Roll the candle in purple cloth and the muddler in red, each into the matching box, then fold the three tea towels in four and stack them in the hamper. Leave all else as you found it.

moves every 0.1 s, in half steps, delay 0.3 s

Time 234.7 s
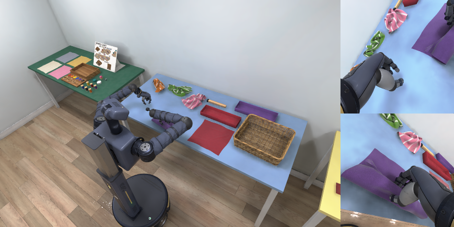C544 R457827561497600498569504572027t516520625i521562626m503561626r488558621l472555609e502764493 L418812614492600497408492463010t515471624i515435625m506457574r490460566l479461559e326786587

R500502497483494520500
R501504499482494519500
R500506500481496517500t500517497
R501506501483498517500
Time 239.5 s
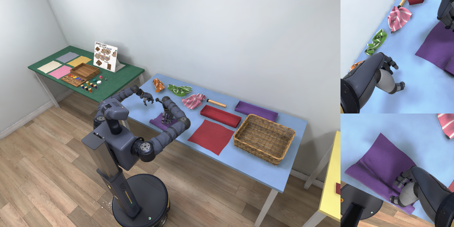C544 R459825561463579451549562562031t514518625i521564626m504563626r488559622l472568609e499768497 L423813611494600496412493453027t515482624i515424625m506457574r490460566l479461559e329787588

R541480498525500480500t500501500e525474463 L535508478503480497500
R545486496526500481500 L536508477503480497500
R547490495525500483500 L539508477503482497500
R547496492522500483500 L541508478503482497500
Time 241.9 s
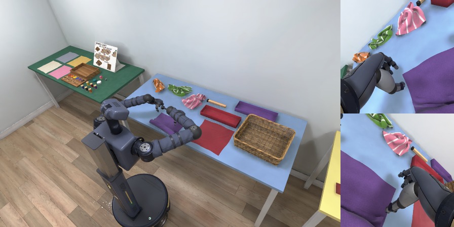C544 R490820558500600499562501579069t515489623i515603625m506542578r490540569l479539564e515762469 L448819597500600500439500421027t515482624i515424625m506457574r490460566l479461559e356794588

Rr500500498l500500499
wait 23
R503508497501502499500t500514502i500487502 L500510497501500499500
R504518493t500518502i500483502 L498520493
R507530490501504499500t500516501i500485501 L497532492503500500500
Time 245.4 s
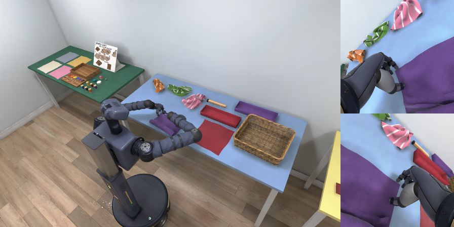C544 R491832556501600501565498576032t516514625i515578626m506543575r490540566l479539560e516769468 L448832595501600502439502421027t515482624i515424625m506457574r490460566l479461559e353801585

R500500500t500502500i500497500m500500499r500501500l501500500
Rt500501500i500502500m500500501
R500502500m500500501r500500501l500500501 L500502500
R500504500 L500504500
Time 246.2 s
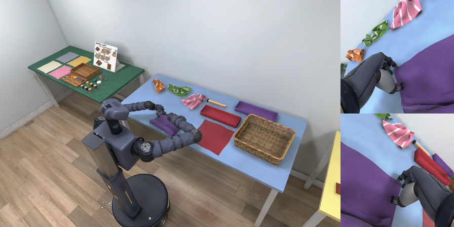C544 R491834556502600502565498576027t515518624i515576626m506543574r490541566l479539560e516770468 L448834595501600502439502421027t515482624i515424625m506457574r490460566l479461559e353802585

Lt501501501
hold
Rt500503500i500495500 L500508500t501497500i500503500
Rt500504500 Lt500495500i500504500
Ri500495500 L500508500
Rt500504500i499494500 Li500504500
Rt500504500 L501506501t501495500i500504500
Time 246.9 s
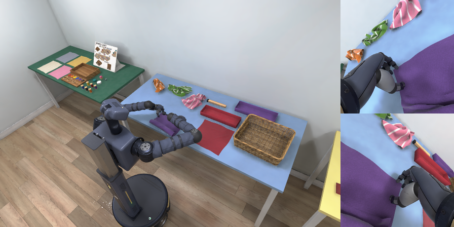C544 R491834556501600502565498576026t515518624i515575626m506543574r490541566l478539560e516770468 L448834595501600502439502421026t515482624i515425625m506457574r490460566l479461559e353802585

Ri500494500 Lt501495500i500504500
Rt500504500i500493500 L500506503501500499500t501494500i500504500
Rt500504500i500493500 Lt501494499i500504500
Rt500504500i500493500 Lt500494499i499504500
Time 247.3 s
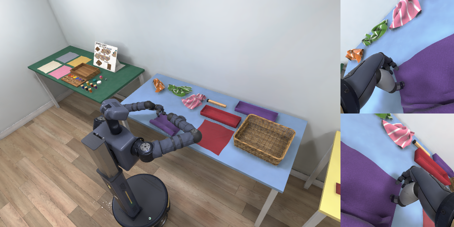C544 R491834556501600502565498576019t515522624i515568626m506543574r490541566l478539560e516770468 L448834595501600501439502421021t514480625i515430625m506457574r490460566l479461559e353802585

Rt500505500i501493500 L501506501t500494500i500504500
Ri501493500 Lt500496500i500504500
Rt500505500i501493499 Lt500496500i500504500
Rt500505500i501492499 Lt500494500i500504500
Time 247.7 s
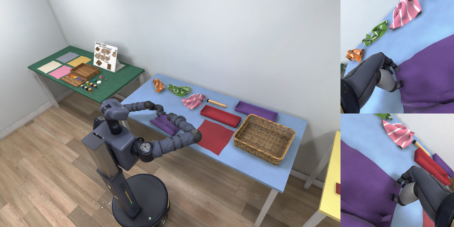C544 R491834556501600502565498576013t515524624i515561626m506543574r490541566l478539560e516770468 L448834595502600502439502421014t515475624i515434625m506457574r490460566l479461559e353802585

Rt500506500i501494499 Li500505500
Rt500506500 Lt500494500i500505500
Rt500506500i500497499 Lt500493499i500505500
R501508501t500506500 Lt500493499i500505500
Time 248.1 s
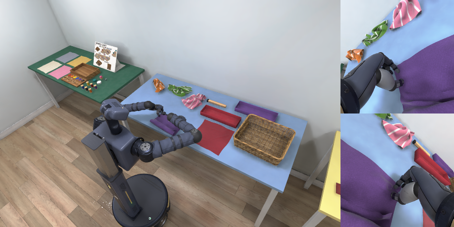C544 R491834556501600502565498576004t515529625i517552625m506543574r490541566l478539560e516770468 L448834595502600502439502421009t515472625i515439625m506457574r490460566l479461559e353802585

Rt500506500 Lt500493500i500505500
Rt500507499 Lt500495500i501505499
R503508500t501508499 Lt500494500i501506499
R503506500t500509499 Lt500493499i501505498
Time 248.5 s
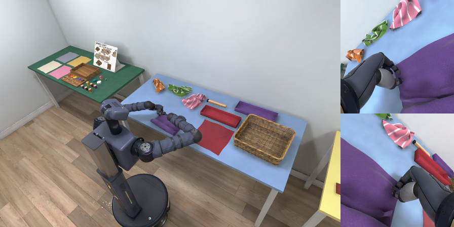C544 R491834556502600502565498576000t515534625i517547624m506543574r490541566l478539560e516770468 L448834595502600502439502421001t515466625i516445626m506457574r490460566l479461559e353802585

L500508503t500492499i500503499
Rt500509499i500499500 Lt500491499
Ri501497499
Rt501509497i501492497m500500499r500500499l501500499 Lt500491498
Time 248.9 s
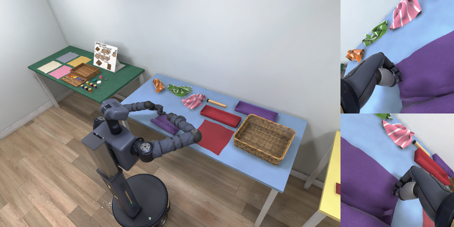C544 R491834556502600502565498576000t514537626i517548625m506543574r490541566l478539560e516770468 L448834595502600502439503421000t515463625i517450625m506457574r490460566l479461559e353802585

Rt502513495i502486495m500500497r500500497l501500497
Rt502514495m500500497 Lt501492497i501503499
Rm500500497r500500497l501500497 Lt501488496i501508497m500500497r500500498l500499498
Rm500500497r500500497l501500497 Lt502486495i502510496r500500497l501500497
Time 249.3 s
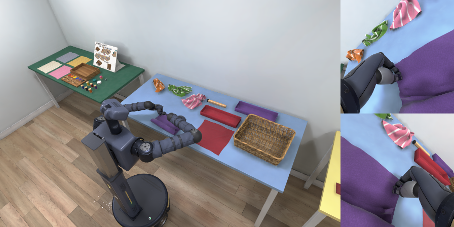C544 R491834556502600502565497576000t514540626i517550625m506543574r490541566l479539560e516770468 L448834595502600502439503421000t514460626i517449625m506457574r490460566l479461559e353802585

Rm500500497r500500497 Lm500500497r500500497l501500497
Rm500500497r500500497l500500498 Lm500500497r500500497l501500497
Rm500500497r500500497l500500498 Lm500500497r500500497
Rm500500497l500500498 Lm500500497r500500497l500500498
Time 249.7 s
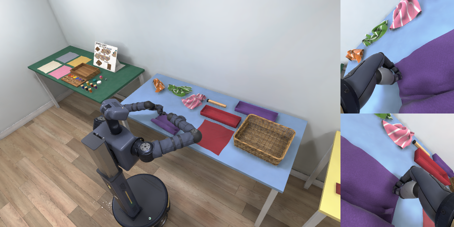C544 R491834556502600502565497576000t514540625i517549625m506543569r490540561l479539555e516770468 L448834595502600502439503421000t514458625i517449625m506457572r490460564l479461557e353802585

Rm500500497r500501498l500501498 Lm500500497r500500497l500500498
Lm500500497l500500498
Rm500501498r500501499l500501499 Lm500500497r500499498l500499498
Rr499501499l500501499 Lm500500497r500499498
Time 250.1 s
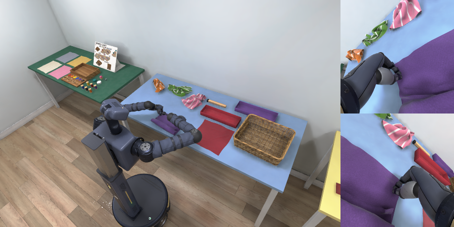C544 R491834556502600502565497576000t514540625i517549625m506543565r490540558l479539553e516770468 L448834595502600502439503421000t515458625i517448625m506456568r490460560l479461554e353802585

Rm500501499l500501499 Lm500499498l500499499
Rr500501499l500501499 L500506503m500499498r499499499l500499499
Rr500501499 Lm500499499l500499499
Rr500501499 Lr500499499l500499499
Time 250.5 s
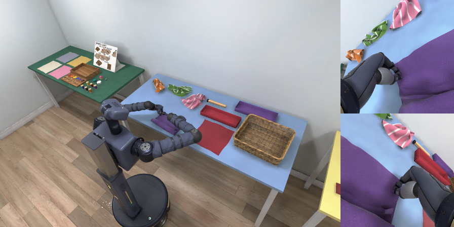C544 R491834556502600502565497576000t514540625i517549625m506545563r490542557l478541551e516770468 L448834595502600502439503421000t515458625i517448625m506456564r490459557l479460552e353802585

Lr500498499
Rr500501500
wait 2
R504498504497502503500 L504498507497500503500
R507492507496502504500 L506490511494500506500
R504490507497500503500 L504490507
R501494501
hold
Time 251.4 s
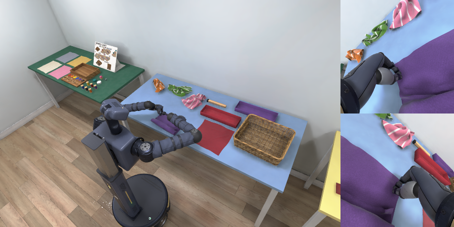C544 R491834556501600501565499576000t514540625i517549625m506545563r490543556l478542551e516770468 L448834595501600501439501421000t515458625i517448625m506455563r490457556l478458551e353802585

Rt501505499i500499500m500500501r500500501l500500501 L500498500
Rm500499505r500498504l501499504
Rm500499507r500498506l501498505
Rt501504499i500499500m500499507r500498506l501498505
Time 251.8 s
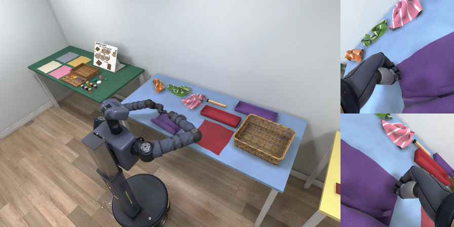C544 R492832557500600500565500576000t514540625i517549625m506545563r490543556l478542551e516769469 L448833596499600500439499421000t514458625i517448625m506455563r490457556l478458551e354801585

Rm500500505r500499504l500499504
Rt502507498i501496499r500499503
Rt502509497i501493498m500501500r499500500l500500501
Rm500500498r500501498l500500499
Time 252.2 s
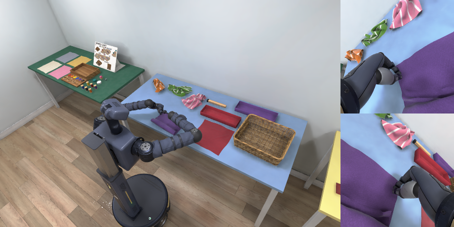C544 R492832557500600500565500576000t514539626i517551625m506543570r490541562l479540556e516769469 L448832596499600500439499421000t514458625i517448625m506455563r490457556l478458551e354801585

Rm500500497l500500498
Rt502509497i501492497r500501498l501501498
Rm500500498r500500498l501501498
Rt502510497m500500498
Rt502512496i502490496m500500497r500501497l500500498
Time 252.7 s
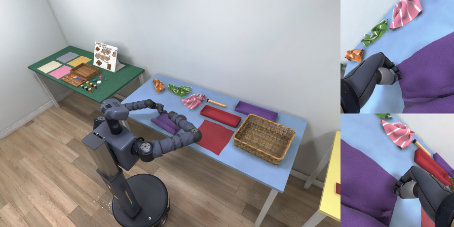C544 R492833557500600500565500576000t514541625i517551626m506544570r490541562l478539557e516769469 L448832596499600500439499421000t514458625i517448625m506455563r490457556l478458551e354801585

Rm500500497r500500497l500500498
Ri502489496m500500497r500501497l500501498
Rt502510496i501491497l500500499 L501500501t501490496i501509497
R501500504t502499499i500502500m500500502r500500502l501500501 L504498504t501502499i500498500m500501504r500502502l500500502
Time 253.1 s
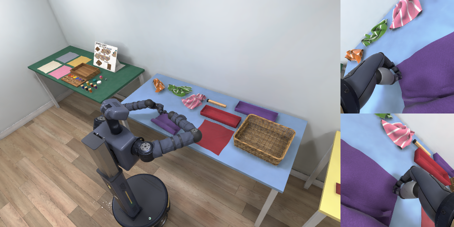C544 R492833557500600500565500576000t514541625i517551625m506544567r490542559l479540554e516769469 L448833596499600500439499421000t514458625i517448625m506455563r490457556l478458551e354801585

R504500507t501484500i498517501m500500506r500499504l500499502 L509498505t500517500i498483500m500501509r500502506l501503505
R504498507t501477500i498525500m500501507r500497505l500499506 L509498505t501524500i498477500m500499508l500501506
R503500506499500499500m500500503r500499506l500499505 L507500504i498480500m500500506r500501504l500501504
R500502503m500500502 L504502501m500501504r500500502
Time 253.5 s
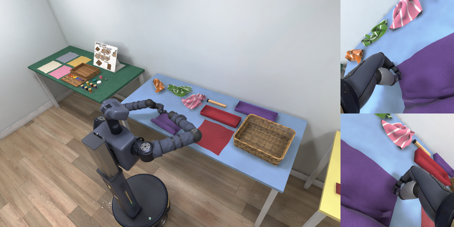C544 R492833558500600500565500576000t514539624i517552626m506544566r490542559l479540553e516769469 L449832597499600500439499421000t515460625i517447626m506456565r490458557l478458552e355801585

R500506500m500500502r500500502 L501504501r500500502l500500502
R500508500r500500501l500500501 L500508500m500500501r500500502
R500508500m500500502 L501510499r500500502
Lr500500502l501500501
